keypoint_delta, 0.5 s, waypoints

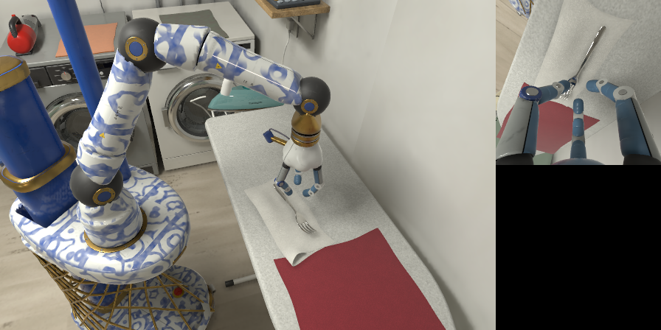R 124 603 561, 1 100 -1, 91 0 41, 29, tips 0 -23 147, 20 11 146, -19 11 146. Camera 1578, 0 69 73, 100 0 0

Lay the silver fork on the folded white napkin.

R501452470504499503496499499i500500500m500500500
